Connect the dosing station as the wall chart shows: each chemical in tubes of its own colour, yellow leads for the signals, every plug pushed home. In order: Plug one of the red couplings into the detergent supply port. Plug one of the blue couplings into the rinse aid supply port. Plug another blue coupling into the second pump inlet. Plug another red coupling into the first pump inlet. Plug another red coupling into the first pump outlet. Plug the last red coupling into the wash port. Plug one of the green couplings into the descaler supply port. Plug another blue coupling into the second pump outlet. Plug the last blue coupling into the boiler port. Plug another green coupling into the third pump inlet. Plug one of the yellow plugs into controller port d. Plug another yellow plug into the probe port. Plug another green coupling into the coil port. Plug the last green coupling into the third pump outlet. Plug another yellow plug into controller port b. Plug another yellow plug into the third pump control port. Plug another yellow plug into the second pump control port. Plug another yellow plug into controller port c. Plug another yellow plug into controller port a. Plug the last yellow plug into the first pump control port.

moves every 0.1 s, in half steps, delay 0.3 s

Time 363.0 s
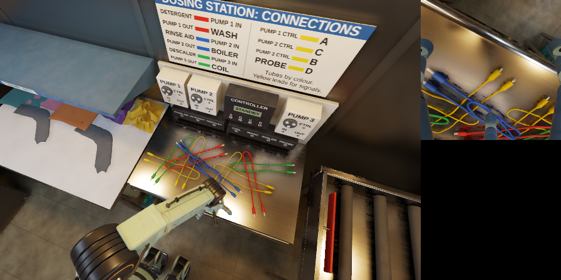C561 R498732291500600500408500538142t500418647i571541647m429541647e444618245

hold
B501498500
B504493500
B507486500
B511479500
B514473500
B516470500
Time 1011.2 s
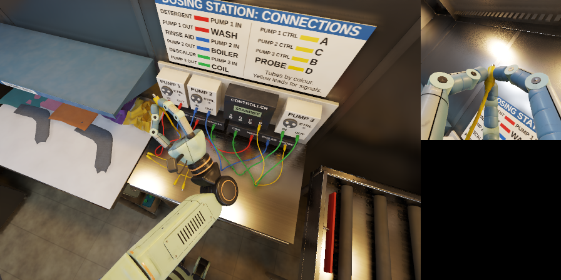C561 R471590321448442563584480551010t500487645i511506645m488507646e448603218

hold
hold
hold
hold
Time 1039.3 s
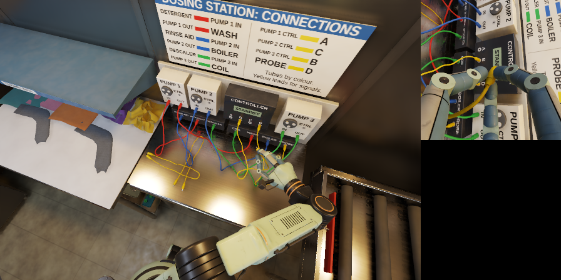C561 R546667325458530586558437551010t500487647i511506646m489506647e496622240

R578532547502534498500
R574534547500532498500i497498498
R574538548498532498500
R570540552498530498500
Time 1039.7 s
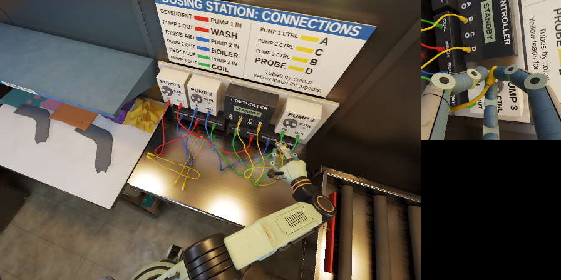C561 R565672334483528595569434532010t500487646i511506647m489507647e500626242

R566542552496530498500i496498498m504498498
R558542549496526498500t500504498i495498497m505497497
R550536544496522500500m506497497
R545532542496518500500i495497497
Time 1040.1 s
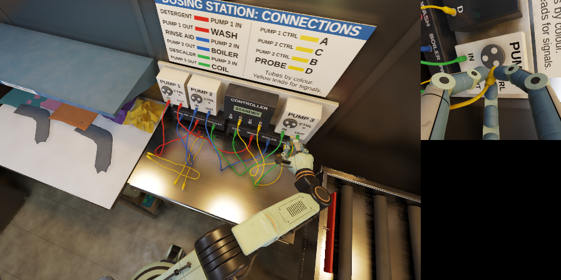C561 R582680344504529596573434516010t500487646i512506646m489507647e505633248

R535526533496514500500t500505498i493496497m508496496
R526520524498512500500
R515510515t500506497i492496496
R505504506t500504498i494497497m507496497
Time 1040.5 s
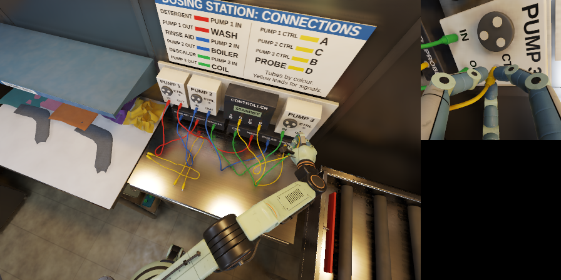C561 R594688354519532593575434507009t500488646i511506646m489507646e509642254

Rt500503499i495498498m505497498
Rm505497497
Ri496498498
R500500502502502498500t500503499m504498498
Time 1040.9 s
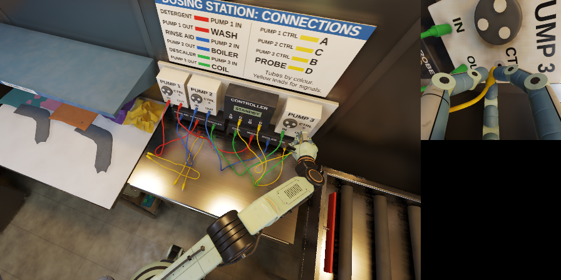C561 R598691357524533591575434504009t500488646i511506646m489506646e511646256

R501500506510504497500i497498498
R501500506510504497500
R502502502506502499500
hold
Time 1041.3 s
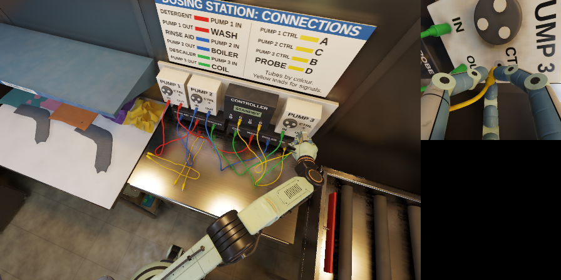C561 R598691357525532591575434503009t500487647i511506646m489506646e511645257

hold
hold
R500500502
R500500504
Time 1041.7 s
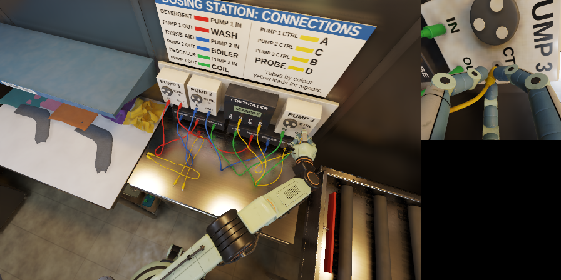C561 R598691358527526593574433498010t500487647i511506646m489506647e511646257

hold
R500498502
R500498504
hold
R502500504
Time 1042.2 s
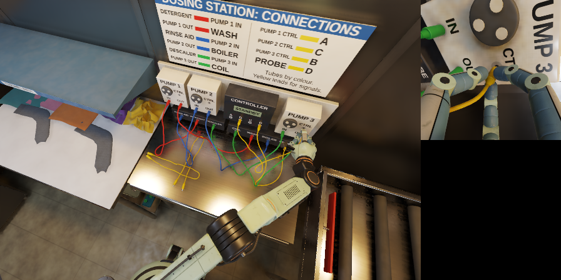C561 R598691359527526593574433498010t500487647i511506646m489506647e511646257

R502500504
R502500504
hold
hold
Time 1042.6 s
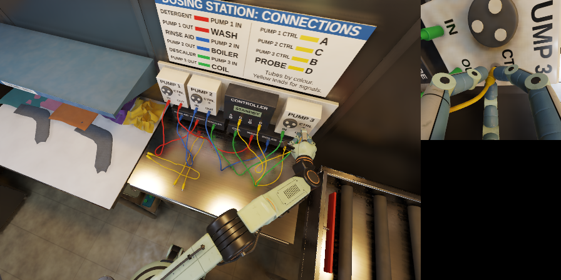C561 R598690359527526593574433498010t500487647i511506646m489506646e511646257

Rt499506497i493497497m508497496
R500502504t499515491i482491489m520490487
Rt499525483i470484476m531483474
R502502502502500498500t499527482i468482473m533482472
R502502502t499525483i470483474m532482473
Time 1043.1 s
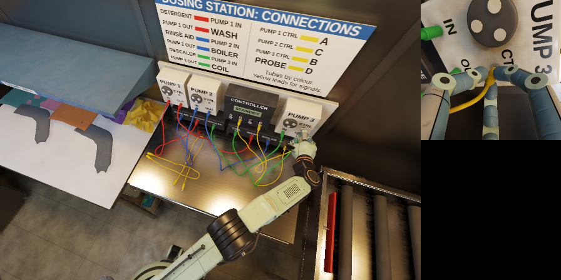C561 R598690360527526593574433498009t500487647i511506646m489506646e511647258

R502502504500500500500t499521487i473486480m528484478
R501502508t499521487
R503502510t499524484i470484476m531482474
R505502512t499526482i467482472m534481470
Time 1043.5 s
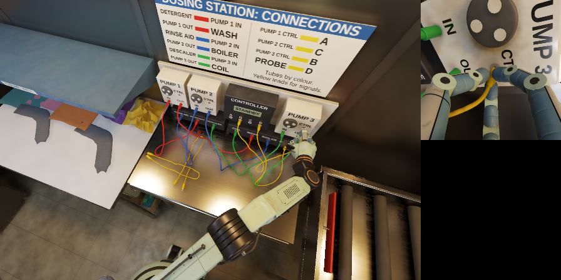C561 R598691360527525593573432497006t500490645i510505645m490506645e511647258

R505504516t499528480i466482470m535480468
R504504518t499528480
R506502519t499527480
R505502516
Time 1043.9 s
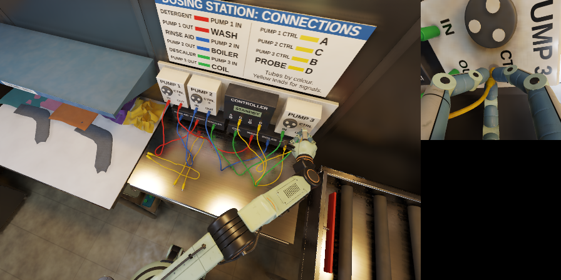C561 R599690361527525593574432497006t500490645i510505645m490506645e512648258

R505502516
hold
Ri467482470
hold
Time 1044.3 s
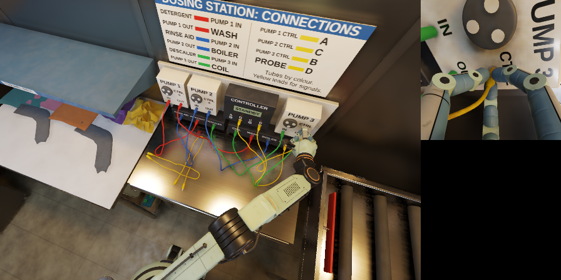C561 R599690362527526593574432497006t500489645i509504644m490506645e512650259

hold
R501504510t500523485i471485477m530484476
R500502504t500518490i478489485m524487484
R498502502t500512494i484492491m517491490
R498502500t500509496i488494494m514493493
R498502500t500507497i490495495m511494494
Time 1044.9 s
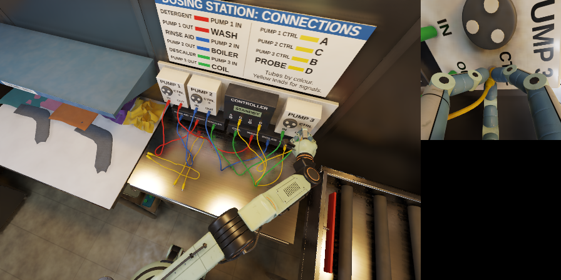C561 R599690362527525593574432497006t500489645i509504644m489505645e512650259

Rt500506497i492496496m509495495
R500500500t500505497i493497496m508496496
Rt500505498i494497497m507497497
Rt500504499i496498498m505498498
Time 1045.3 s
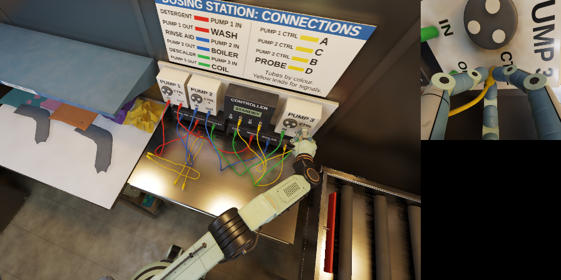C561 R599691362527525593574432497008t500488646i510505645m489506646e512649259

Rt500503499i497499499m504498498
Rt500502499i498499499m503499499
R496494498t500501499i499499499m501499499
R493486493t500499500i501500500m499500500
R485474491t500497500i503501500m498501500
R479470486498498498500t500495499i505503500m498502499
R477474486495492492500t500495500i505504501m498502499
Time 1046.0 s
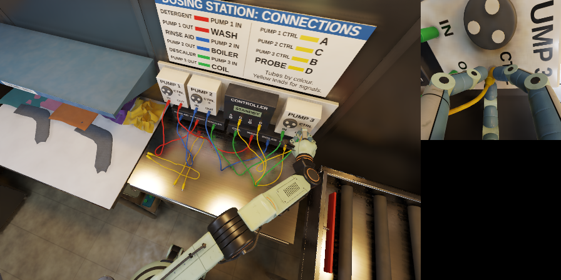C561 R599690361527526593574432497011t500487647i511505646m487507647e512648258

R481484486491486485500
R477486484488480479500
R470482479484476477500i502502500m499501500
R458482474482474478500
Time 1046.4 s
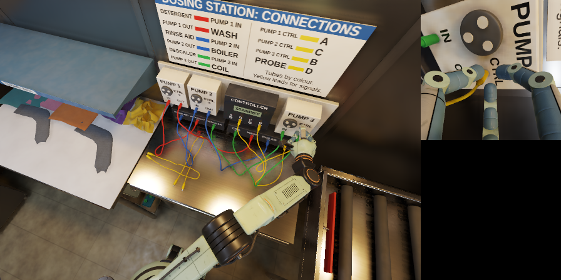C561 R594684358525527593570429502020t500481646i515508646m484509646e508642256

R450486472482474480500i501501500
R440490469482472480500
R431492466479470482500
R421494463479470484500
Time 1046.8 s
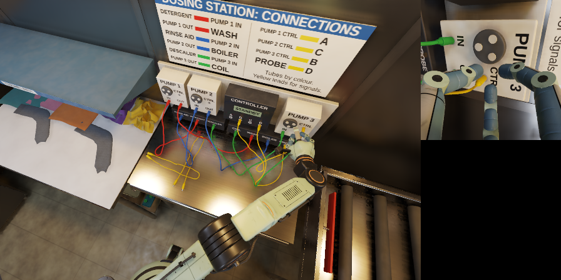C561 R586681353514535593556420522023t500481647i517510646m483510646e506637253

R415498465479470486500
R409504466479468490500
R403510466479468492500
R404514468480468494500
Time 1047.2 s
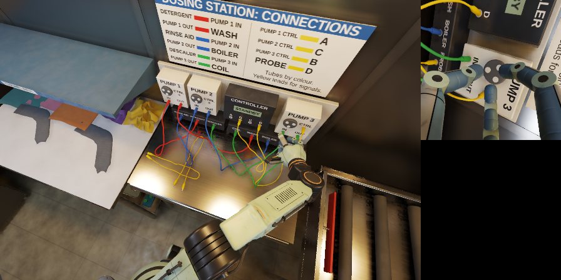C561 R570680346500547588537418543024t500480647i517510646m483510646e499628249

R404516470482466494500
R406518472482468496500
R404520476482466496500
R403524480482466498500
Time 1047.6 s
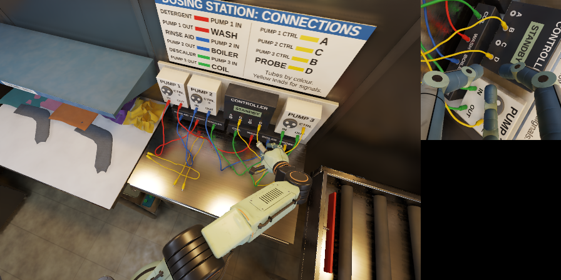C561 R549682338484559579520424561024t500480647i517510646m483510646e489620245

R405528482484464499500
R407532482484464501500
R409536482484464501500
R411538482484462501500
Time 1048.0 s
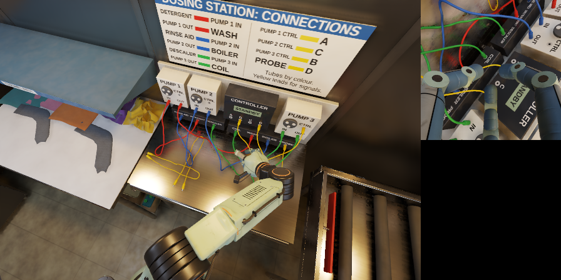C561 R528688332468569565501432573024t500480647i517510646m483510646e482616243

R415536485486462501500
R419538489486462503500
R424540492486464503500
R428542494486464503500
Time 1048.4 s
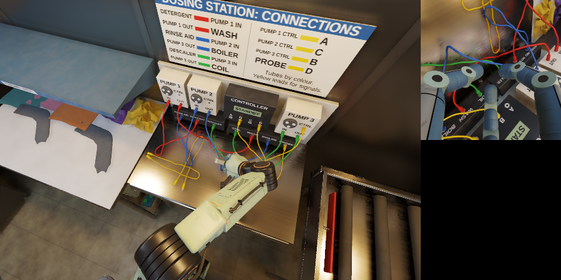C561 R508695328453575546480440577024t500480647i517510646m483510646e478615245

R430538496488464503500
R430538498488462503500
R434538498488462501500
R438538497488462501500
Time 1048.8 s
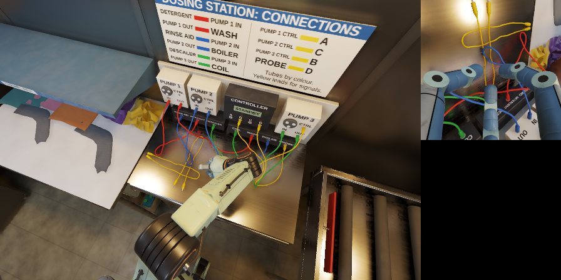C561 R491704325442578524460447575024t500480647i517510646m483510646e476617250

R442538497488464501500
R444540499488464501500
R446540501490464501500
R447542506490464501500
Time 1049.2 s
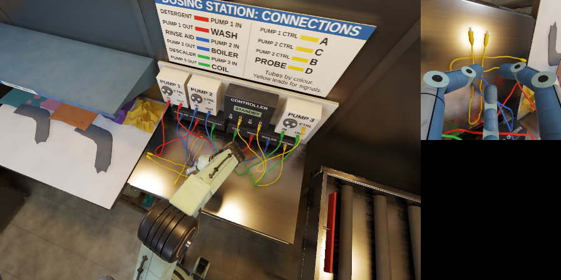C561 R476713324438578499440453565024t500480647i517510646m483510646e475621259

R449542506490464501500
R453544504490462499500
R460544503490464499500
R464544503490464499500
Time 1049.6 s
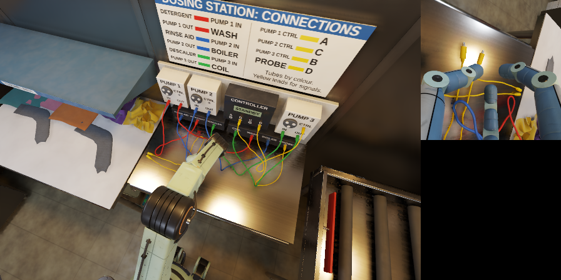C561 R464722324441577475424458550024t500480647i517510646m483510646e473628269

R465544505490464497500
R469542507492466497500
R475540506492468497500
R482534504492472497500
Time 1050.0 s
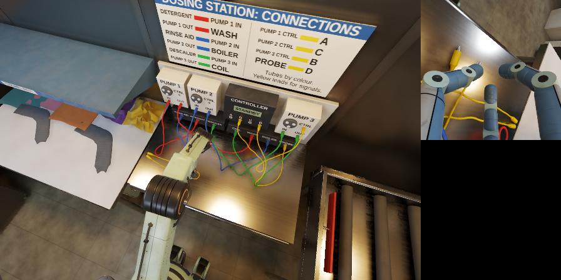C561 R456731324452575454412462529024t500480647i517510646m483510646e468637280

R486530503494476497500
R492528501496486500500
R496526502496494500500
R498514500
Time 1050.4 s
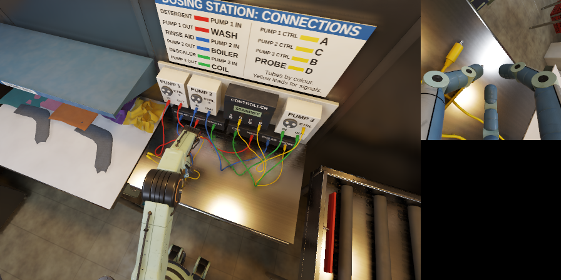C561 R451740325466572440407465510024t500480647i517510646m483510646e462647289

R498506500
R500500500500500500500
hold
R500500500
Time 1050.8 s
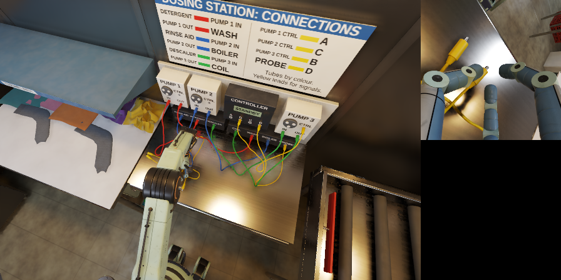C561 R450744325469571436407465507024t500480647i517510646m483510646e461652292

R500508502
R500518502
R502520502500502500500
R502516500
R502512498
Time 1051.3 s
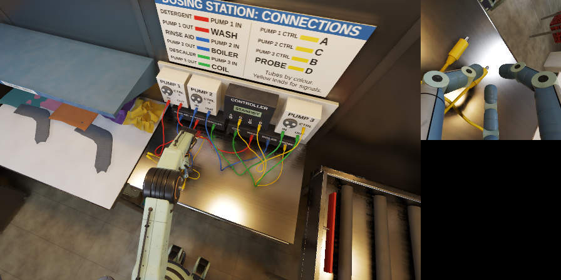C561 R450744325469571436407465507024t500480647i517510646m483510646e461653293

R502508498
hold
Rt500499500
hold
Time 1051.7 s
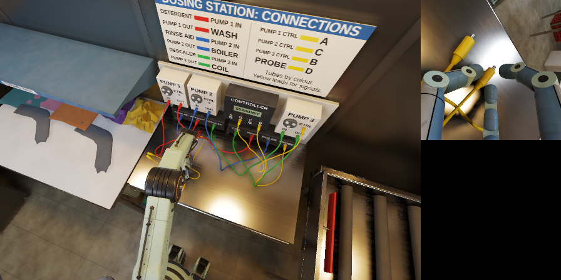C561 R451748325468570436407465508024t500480647i517510646m483510646e461655294

hold
R500502502t500504500i496498500m504498500
hold
R498502502t500504500i496498500m504498500
R498502500t500504500i496498500m504498500
R500502500t500501500i498499499m502499499
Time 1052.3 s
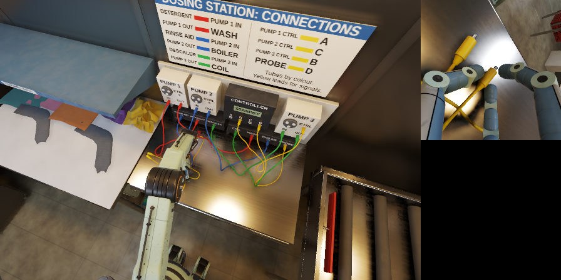C561 R451749325468571437407465508020t500483646i516509646m484509647e461655294

Rt500503498i495497497m506496497
R500502500t500501499i497498498m504497497
R500502500t500503499i497498499m505496498
Rm503496498
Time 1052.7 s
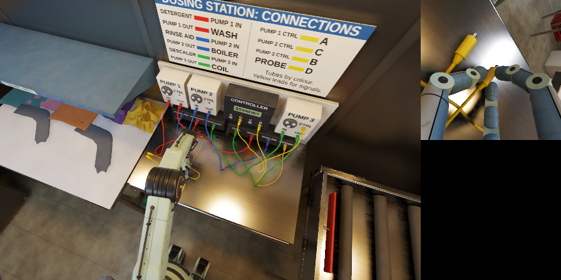C561 R451749325468571437407465507013t500486646i512507646m487508647e461656294

hold
R500498500t500504498i498499499m505495497
R502488496502498500500t500505498i498498499m506494497
R507476493504496500500i498498499
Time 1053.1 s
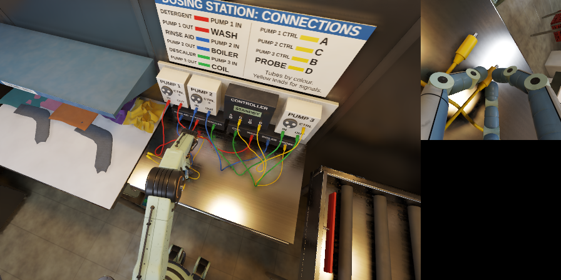C561 R451749325468571437407465507009t500487646i509505644m488508646e461656294

R520470482504490500500t500503499i501500500m503496498
R531474471502486500500t500502499i502502501m502496498
R535488469500484500500
R530502472496486500500i501501501
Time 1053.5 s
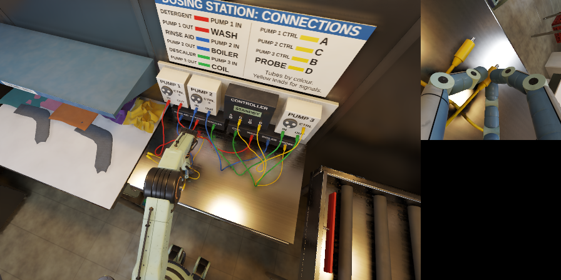C561 R452746324470572437407465505007t500487646i507503644m489508646e461653293

R520510480496488500500
R511510489498492500500
R504508494498496500500
hold
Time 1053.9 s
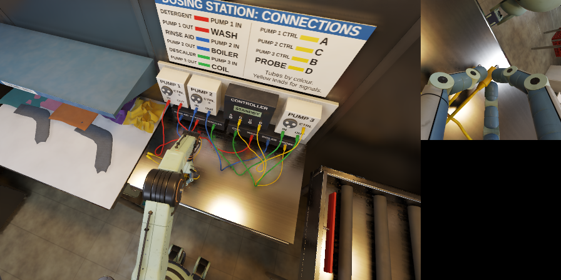C561 R459744318477571434407465495010t500486646i509505645m488508646e462648290

R500500500
hold
R500500500
R502502502
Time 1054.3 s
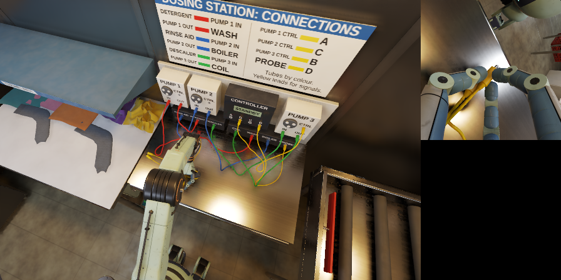C561 R460745317478571433407464493010t500486646i509505645m488508646e463649290

R504502504
R504502504t500503499m502496499
hold
hold
hold
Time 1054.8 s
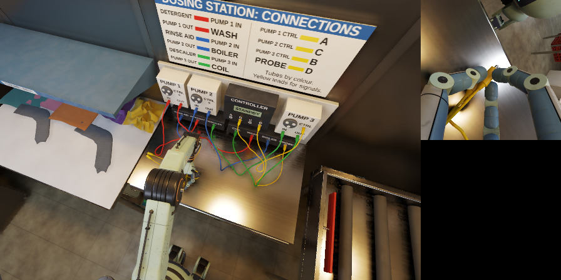C561 R460746317478571432407465493010t500486646i509505645m488508646e463649290

R500502500494500501500t500502499m502497499
R500506500486500505500t500501500m501499500
R502510500479500506500t500498500i501501500m499501500
R502510500479500506500i502501500m498501500
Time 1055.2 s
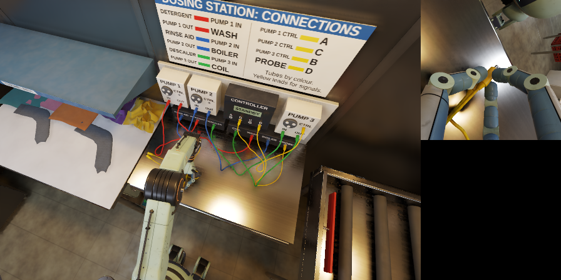C561 R461746317478570432407464493010t500486646i509505645m487508647e463650290

R500512500479500506500
R500510500479500506500
R502508500482500504500m500499500
R500506500488500503500
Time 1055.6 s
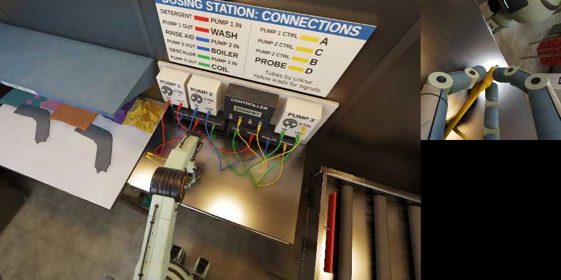C561 R461747317476559423409460498013t500485646i510506645m486509647e464658295

R500504500494500501500
hold
Ri498499499
R500500500i497499499
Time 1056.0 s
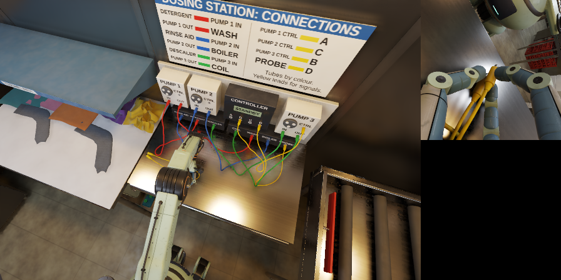C561 R461748317474549417410457503015t500484646i512507645m486509647e465668298

Rt500501500i501501501m501499499
Rt500503499i498499499m505496497
Rt500506497i494496497m509494495
hold
